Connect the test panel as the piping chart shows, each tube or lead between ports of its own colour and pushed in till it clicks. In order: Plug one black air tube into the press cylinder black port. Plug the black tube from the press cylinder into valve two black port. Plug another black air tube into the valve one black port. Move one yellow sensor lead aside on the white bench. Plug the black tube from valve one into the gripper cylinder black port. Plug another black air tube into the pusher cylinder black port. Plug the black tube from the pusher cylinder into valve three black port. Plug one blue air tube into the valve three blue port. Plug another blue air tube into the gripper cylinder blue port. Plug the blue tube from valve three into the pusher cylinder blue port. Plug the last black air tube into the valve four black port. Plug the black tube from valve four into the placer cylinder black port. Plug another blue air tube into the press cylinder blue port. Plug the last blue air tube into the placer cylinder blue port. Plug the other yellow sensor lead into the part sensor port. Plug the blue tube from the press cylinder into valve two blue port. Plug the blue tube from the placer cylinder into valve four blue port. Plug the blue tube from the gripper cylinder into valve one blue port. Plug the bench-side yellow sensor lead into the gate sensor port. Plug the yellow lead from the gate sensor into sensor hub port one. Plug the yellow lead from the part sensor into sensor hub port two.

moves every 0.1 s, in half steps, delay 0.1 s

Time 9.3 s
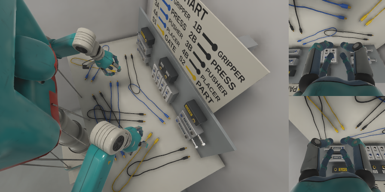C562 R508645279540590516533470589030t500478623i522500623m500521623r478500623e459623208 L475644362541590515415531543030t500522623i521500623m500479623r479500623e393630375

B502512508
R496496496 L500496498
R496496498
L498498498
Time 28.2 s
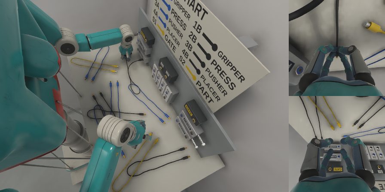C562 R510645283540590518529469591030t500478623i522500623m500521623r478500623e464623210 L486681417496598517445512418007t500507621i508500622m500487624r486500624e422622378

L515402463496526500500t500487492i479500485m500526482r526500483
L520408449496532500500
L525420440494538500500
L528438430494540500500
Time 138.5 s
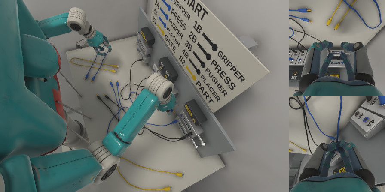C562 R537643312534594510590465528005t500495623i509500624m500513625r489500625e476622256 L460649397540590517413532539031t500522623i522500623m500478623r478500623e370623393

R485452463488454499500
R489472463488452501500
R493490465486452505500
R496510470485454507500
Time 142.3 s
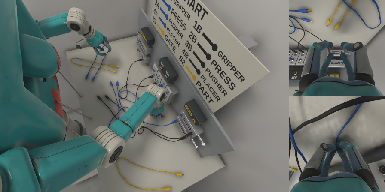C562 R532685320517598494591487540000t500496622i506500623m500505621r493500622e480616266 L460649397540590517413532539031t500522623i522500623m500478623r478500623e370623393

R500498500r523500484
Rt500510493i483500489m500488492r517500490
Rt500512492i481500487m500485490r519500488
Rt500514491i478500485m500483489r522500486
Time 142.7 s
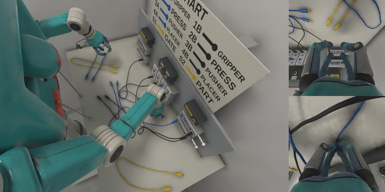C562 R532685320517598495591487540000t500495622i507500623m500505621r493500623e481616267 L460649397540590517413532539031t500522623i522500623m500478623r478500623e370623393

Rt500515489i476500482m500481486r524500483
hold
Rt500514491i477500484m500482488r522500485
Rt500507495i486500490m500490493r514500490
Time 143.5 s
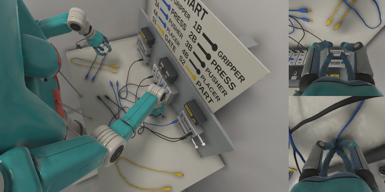C562 R532685320517598495591487540013t500486622i513500622m500512621r487500622e481616267 L460649397540590517413532539031t500522623i522500623m500478623r478500623e370623393

hold
hold
Ri501500500
R498496500
R498490500
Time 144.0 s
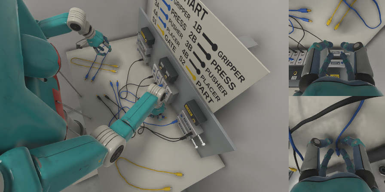C562 R533685320517598495591487540030t500478623i522500623m500521623r479500623e481616267 L460649397540590517413532539031t500522623i522500623m500478623r478500623e370623393

R498472500500500502500
R500450498
R500422500502500504500
R500410502503500508500
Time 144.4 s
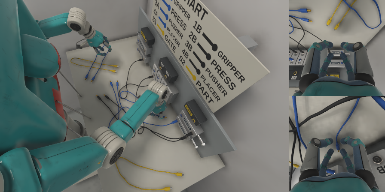C562 R532679320516599495591487540030t500478623i522500623m500521623r478500623e480617266 L460649397540590517413532539031t500522623i522500623m500478623r478500623e370623393

R500452500503500510500
R500504498501500508500
R498524498
R500514500502500502500
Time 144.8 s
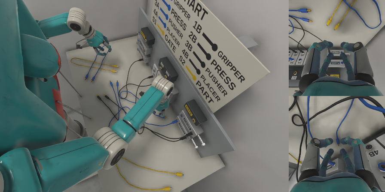C562 R532671320510599497591492540030t500478623i522500623m500521623r478500623e482616265 L460649397540590517413532539031t500522623i522500623m500478623r478500623e370623393

R498504500
hold
hold
R500498500
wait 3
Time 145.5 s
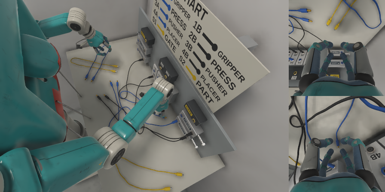C562 R532672320509600498592493540030t500478623i522500623m500521623r478500623e482616265 L460649397540590517413532539031t500522623i522500623m500478623r478500623e370623393

R506512498498496496500
R514526495498490494500
R519538493497486492500
R519544493497486492500
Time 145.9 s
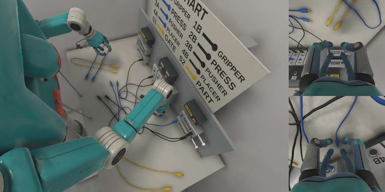C562 R534675320511599497590491543030t500478623i522500623m500521623r478500623e482616265 L460649397540590517413532539031t500522623i522500623m500478623r478500623e370623393

R514540495498488494500
R508532497500494496500
R502522498500498498500
R500512498
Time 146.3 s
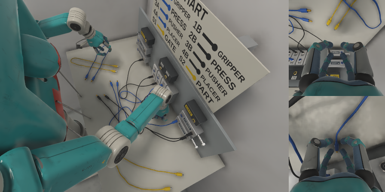C562 R537685319516599496586488550030t500478623i522500623m500521623r478500623e484614266 L460649397540590517413532539031t500522623i522500623m500478623r478500623e370623393

hold
hold
R498500498500500500500t500500501
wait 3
Rt500504500i496500500m500496500r504500500
R500500500t500505500m500495500r505500500
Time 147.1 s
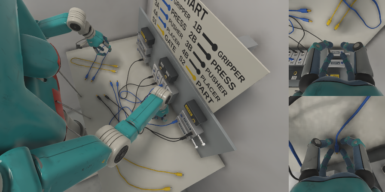C562 R537685319516599497585488550029t500479623i521500623m500521623r478500623e484614266 L460649397540590517413532539031t500522623i522500623m500478623r478500623e370623393

Rt500505500i495500500m500495500r505500500
R498498498t500505500i495500500m500495500r506500500
R498498498t500505500i495500500m500495500r505500500
Rt500505500i495500500m500495500r506500500
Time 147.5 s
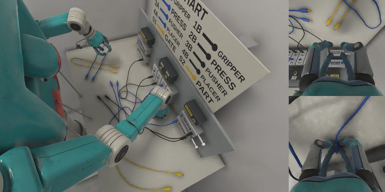C562 R537685319516599497585488550018t500485623i517500623m500516623r484500623e484614266 L460649397540590517413532539031t500522623i522500623m500478623r478500623e370623393

Rt500505500i495500500m500499500r501500500
Rt500501500i495500500
Rt500499500i495500500r500500499
Rt500507497i491500495m500489495r512500495
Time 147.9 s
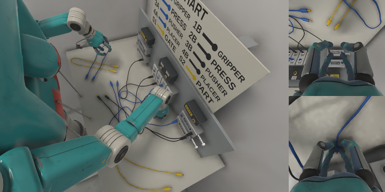C562 R537685319516599497585488550013t500489624i512500624m500515624r485500624e484614266 L460649397540590517413532539031t500522623i522500623m500478623r478500623e370623393

Rt500508496i490500494m500487494r513500494
hold
Rt500507496i491500495m500488494r513500494
Rt500508496i491500494m500486493r514500493
R500498500i489500494m500485493r516500492
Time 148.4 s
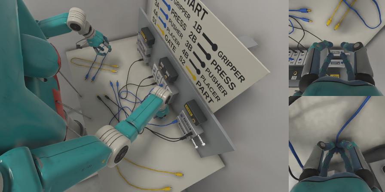C562 R537685319516599497585487550010t500491623i509500622m500513623r487500624e484614266 L460649397540590517413532539031t500522623i522500623m500478623r478500623e370623393

R500494500t500509495i488500493m500484491r517500491
R498484500500498500500t500510495i488500493m500482491r518500490
R498460498500496500500t500510494i486500492m500481489r519500489
R498436496500492500500t500510494i486500491
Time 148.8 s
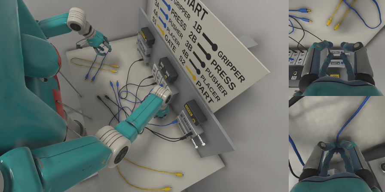C562 R537683319516599497585488551008t500492622i508500622m500513624r487500624e484615266 L460649397540590517413532539031t500522623i522500623m500478623r478500623e370623393

R499414492502488498500r520500489
R497398488502486498500t500509495i485500490m500480488r521500488
R495390482502484498500t500511494i482500489m500477486r523500486
R494392475502480498500t500512492i480500486m500475484r525500483
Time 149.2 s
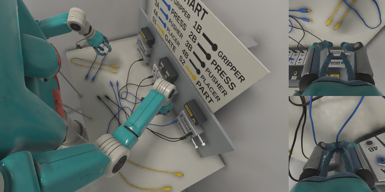C562 R537667317518598499581486557007t500493621i508500622m500513624r487500624e483617260 L460649397540590517413532539031t500522623i522500623m500478623r478500623e370623393

R493398467502478496500t500513492i479500486m500474483r526500483
R491404461504474494500e520500455
R490418453504468494500
R488440449502466494500
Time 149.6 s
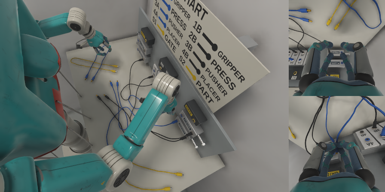C562 R536643310521598506567481572006t500494621i508500622m500513624r487500624e486618252 L460649397540590516413532539031t500522623i522500623m500478623r478500623e370623393

R488470449500464498500
R493498455496464502500t500511493i482500488m500477486r523500485
R504528470492468505500t500509495i485500490m500479488r521500488
R513548485489472509500i486500491m500480489r520500489
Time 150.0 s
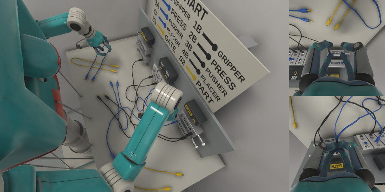C562 R534639299520597511546481587006t500494621i508500622m500513624r487500624e488618240 L460649397540590517413532539031t500522623i522500623m500478623r478500623e370623393

R522552500491480509500
R527542510493490508500i485500491r520500488
R521526510
R511512507m500480488
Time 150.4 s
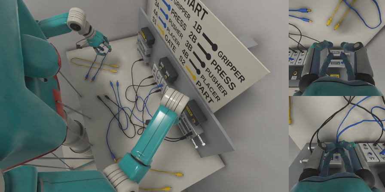C562 R538648299513599507536489593006t500494622i508500622m500513624r487500624e491616239 L460649397540590517413532539031t500522623i522500623m500478623r478500623e370623393

R504502502
hold
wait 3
R510498503502498498500
R519498508502498496500
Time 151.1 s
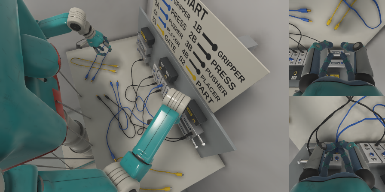C562 R540650300513599507536489593006t500494622i508500622m500513624r487500624e491616240 L460649397540590517413532539031t500522623i522500623m500478623r478500623e370623393

R525500510502500496500
R527500512
R523502510500500498500
R515502507
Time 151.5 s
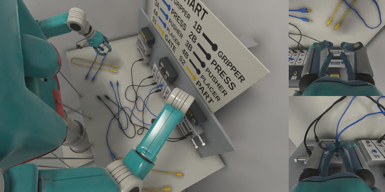C562 R545651302515599508535487593006t500494622i508500622m500513624r487500624e494614242 L460649397540590517413532539031t500522623i522500623m500478623r478500623e370623393

R510500505
R508498505
R504498502
Rt500510494i484500489m500479487r522500487
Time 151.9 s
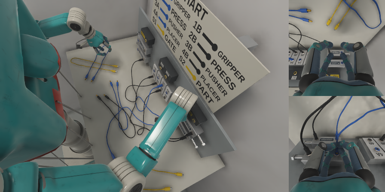C562 R548652304515598508535487593006t500494622i508500622m500513624r487500624e495613243 L460649397540590517413532539031t500522623i522500623m500478623r478500623e370623393

Rt500511493i482500488m500477485r524500485
Rt500513492i480500486m500474483r526500483
R502498500t500514491i479500485m500473482r527500482
R506496502
R512496505
R516496505
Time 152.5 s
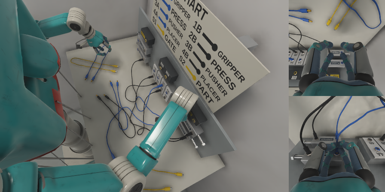C562 R548651304515599508535487593006t500494622i508500622m500513624r487500624e496613244 L460649397540590517413532539031t500522623i522500623m500478623r478500623e370623393

R517496507
R519494508
R521494508
R519496508
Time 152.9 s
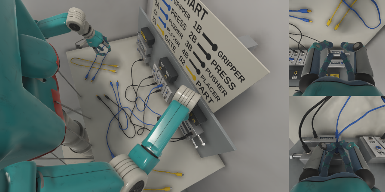C562 R550651305515599508535487593006t500494622i508500622m500513624r487500624e497611245 L460649396540590517413532539031t500522623i522500623m500478623r478500623e370623393

hold
hold
hold
R502496500
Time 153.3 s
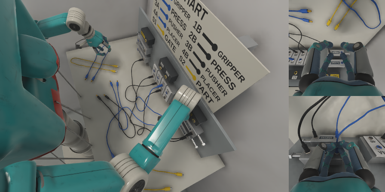C562 R550651305514599508535488593006t500494622i508500622m500513624r487500624e497611246 L460649396540590517413532539031t500522623i522500623m500478623r478500623e370623393

R492498497
R492498495
Rt500511493i482500488m500476485r524500485
R492498495500500500500t500513492i480500486m500474483r526500483
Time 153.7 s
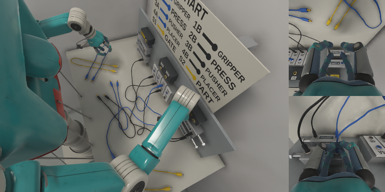C562 R550651305516598509535486593006t500494621i508500622m500513624r487500624e496612244 L460649397540590516413532539031t500522623i522500623m500478623r478500623e370623393

Rt500513491i479500485m500473482r527500482
Rm500474482r526500482
R496498498t500507495i486500490m500481488r519500488
R498498500t500494499i501500497m500496495r504500495
Rt500486502i512500501m500507499r492500499
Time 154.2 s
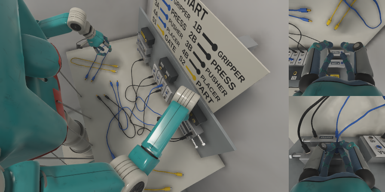C562 R550651305516598509535486593006t500494621i508500622m500513624r487500624e496612244 L460649397540590516413532539031t500522623i522500623m500478623r478500623e370623393

R496498498t500484502i514500501m500509499r491500499
R492494495t500487502i514500502m500510500r490500500
R488490495t500495501i507500501m500505501r495500501
R482474495500492500500i502500501
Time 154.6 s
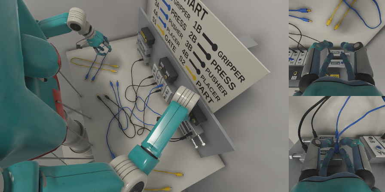C562 R549651304516598509535486593028t500479623i520500623m500520622r480500623e496612244 L460649397540590517413532539031t500522623i522500623m500478623r478500623e370623393

R474460496498484498500t500501500
R460454503496470498500i499500500m500499500
R447454512494456498500
R436460519494450496500
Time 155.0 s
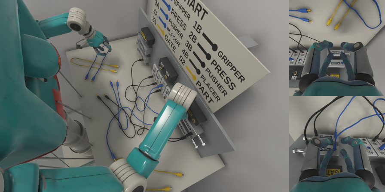C562 R544644304516598509523487597031t500478623i522500623m500522623r478500623e496612241 L460649397540590517413532539031t500522623i522500623m500478623r478500623e370623393

R434470527494450496500
R429480533492450495500
R427484536492450495500
R427490538494452496500e509492513
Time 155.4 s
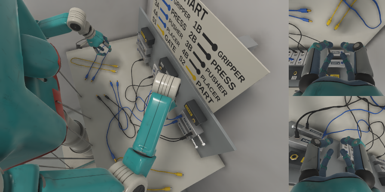C562 R530638310516598511485492599030t500478623i522500623m500522623r478500623e496612241 L460649397540590517413532539031t500522623i522500623m500478623r478500623e370623393

R425494540494452496500e525478510
R424500542492454497500e539464513
R424506542492454497500e544456524
R424512542492454499500e532464533
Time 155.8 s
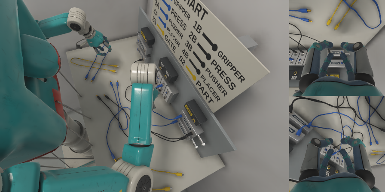C562 R513637319516598511451498587030t500478623i522500623m500522623r478500623e501608244 L460649397540590517413532539031t500522623i522500623m500478623r478500623e370623393

R425514540492454499500e511482543
R425518540492456499500
R424522542492456501500
R426526542492456503500
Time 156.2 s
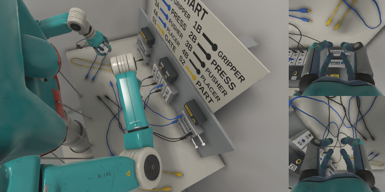C562 R499640327514598510427503569030t500478623i522500623m500522623r478500623e505603253 L460649397540590517413532539031t500522623i522500623m500478623r478500623e370623393

R427532538492454503500
R429538537492454503500
R431542535492456505500
R435548533493456508500
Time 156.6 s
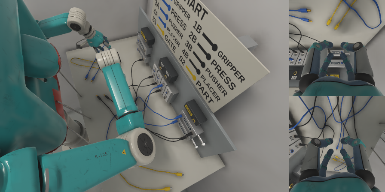C562 R481648336509599507407506536030t500478623i522500623m500522623r478500623e500603264 L460649397540590517413532539031t500522623i522500623m500478623r478500623e370623393

R440554529493456508500
R446560526493458510500
R452564520493462510500
R465560511495470510500
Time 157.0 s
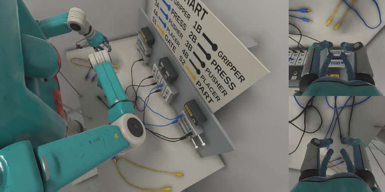C562 R468660343501600503400501504030t500478623i522500623m500522623r478500623e494604273 L460649397540590517413532539031t500522623i522500623m500478623r478500623e370623393

R475548506497478508500
R488530501500488504500
R496514500
hold
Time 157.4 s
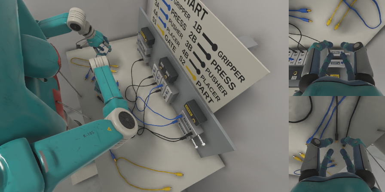C562 R462671345496600500401496487030t500478623i522500623m500522623r478500623e489606277 L460649397540590517413532539031t500522623i522500623m500478623r478500623e370623393

hold
hold
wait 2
R502512496506500504500
R506526494509500509500
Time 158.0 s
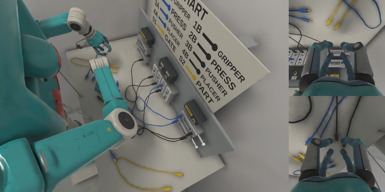C562 R462672345495600501401496487030t500478623i522500623m500522623r478500623e489606277 L460649397540590517413532539031t500522623i522500623m500478623r478500623e370623393

R511538491511502511500
R509544493513502513500
R506542494509500511500
R502534496506500506500
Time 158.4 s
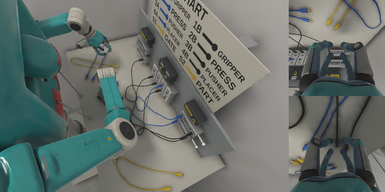C562 R464681344487599510402488487030t500478623i522500623m500522623r478500623e489609271 L460649397540590517413532539031t500522623i522500623m500478623r478500623e370623393

R500522498504500502500
R500510498
R500502498
hold
